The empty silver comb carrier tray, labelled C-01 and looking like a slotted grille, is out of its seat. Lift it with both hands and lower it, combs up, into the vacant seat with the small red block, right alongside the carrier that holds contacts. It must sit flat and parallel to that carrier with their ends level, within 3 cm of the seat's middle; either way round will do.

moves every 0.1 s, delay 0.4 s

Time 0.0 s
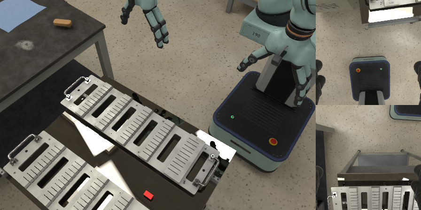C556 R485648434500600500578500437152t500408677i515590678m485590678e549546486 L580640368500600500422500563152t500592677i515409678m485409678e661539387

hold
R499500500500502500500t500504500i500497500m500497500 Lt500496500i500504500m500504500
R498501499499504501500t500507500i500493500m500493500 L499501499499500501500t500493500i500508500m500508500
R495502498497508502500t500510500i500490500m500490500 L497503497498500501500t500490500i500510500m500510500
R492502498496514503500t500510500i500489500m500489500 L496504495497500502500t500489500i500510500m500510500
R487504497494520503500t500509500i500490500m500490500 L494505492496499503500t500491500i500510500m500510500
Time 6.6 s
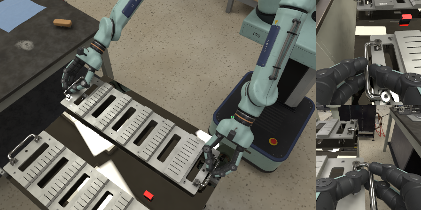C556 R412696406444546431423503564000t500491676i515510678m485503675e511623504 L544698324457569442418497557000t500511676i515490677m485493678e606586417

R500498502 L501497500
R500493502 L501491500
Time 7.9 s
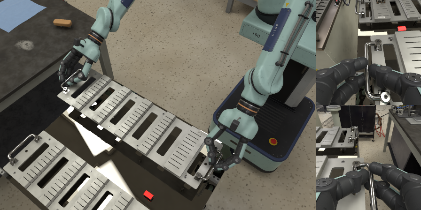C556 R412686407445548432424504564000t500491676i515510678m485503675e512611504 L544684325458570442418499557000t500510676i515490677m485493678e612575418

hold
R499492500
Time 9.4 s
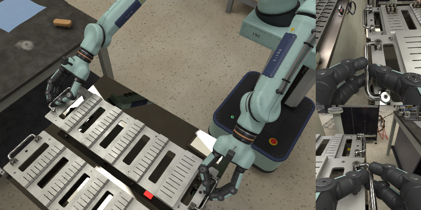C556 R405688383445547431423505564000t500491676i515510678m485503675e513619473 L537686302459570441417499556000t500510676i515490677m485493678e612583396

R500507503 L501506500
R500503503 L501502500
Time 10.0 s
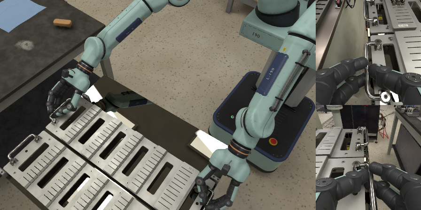C556 R404698379445547431423504564000t500491676i515510678m485503675e515632466 L536697298458569441418499557000t500510676i515490677m485493678e609593392

hold
L502499500501500500500
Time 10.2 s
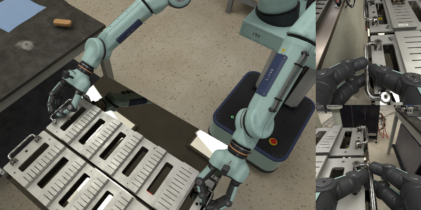C556 R404699379445547431423504564000t500491676i515510678m485503675e515632466 L536697298458569441418499557000t500510676i515490677m485493678e609593393

hold
hold
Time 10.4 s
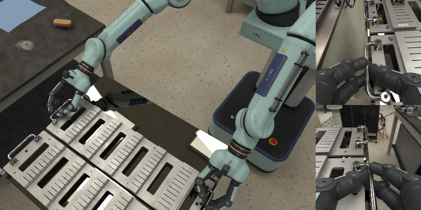C556 R404699379445547431423504564000t500491676i515510678m485503675e515632466 L536697298458569441418499557000t500510676i515490677m485493678e609593393

R500500501t500514494i500486494m500493497 L502502499t500485493i500512495m500512495
Rt500501500i500499500m500499500 L502503499t500499500i500501500m500501500
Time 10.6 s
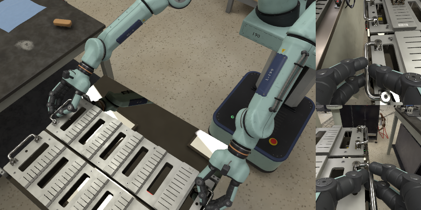C556 R404699379445547431423504564000t500491676i515510678m485502675e516633465 L536697298458569441418499557000t500510676i515490677m485493678e609593392

Rt500499500i500501500m500501500 Lt500501500i500499500m500499500
R501501501 L501504499
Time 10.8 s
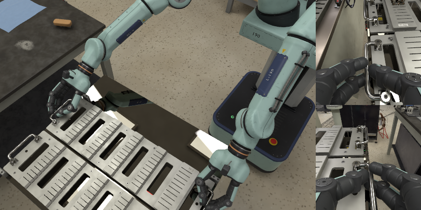C556 R404699379445547431423504564000t500491676i515510678m485503675e516633465 L536697298458569441418498557000t500510676i515490677m485493678e609593392

R501502501t500500499i500502500m500501500 Lt500500499i500499500m500499499
Rt500500499i500502500m500501500 Lt500501500i500498500
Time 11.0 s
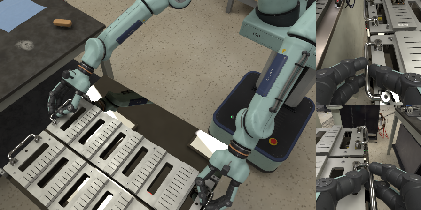C556 R404699379445546431423504564000t500491676i515510678m485503675e516633465 L536697298458569441418498557000t500510676i515490677m485493678e609593392

Rt500496499i500506500m500506500 Lt500505500i500494500m500495499
Rt500491500i500511500m500515501 Lt500511501i500489501m500488500
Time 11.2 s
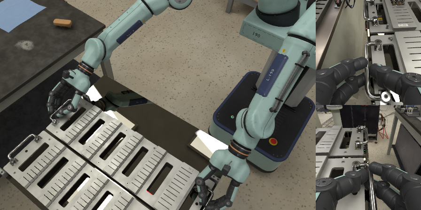C556 R404698379445546431423504564000t500489677i515510678m485503676e516634465 L536697298458569441418498557000t500512676i515490678m485492679e609593392

R501499501t500486500i500513500m500522501 L502501500t500516501i500485501m500482500
R502495501t500487501i500512501m500518502 L502498502t500521501i500487500
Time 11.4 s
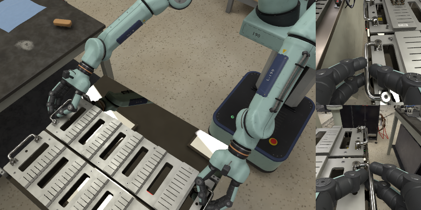C556 R404698379445546431423504564000t500488676i515511678m485504676e516634465 L536698298458569441418498557000t500512676i515489677m485491678e609593392

R503488504t500488500i500511500m500514501 L502491505t500522500i500489500m500488500
R505481507t500490500i500511500m500511501 L504482508t500515500i500490500m500490500
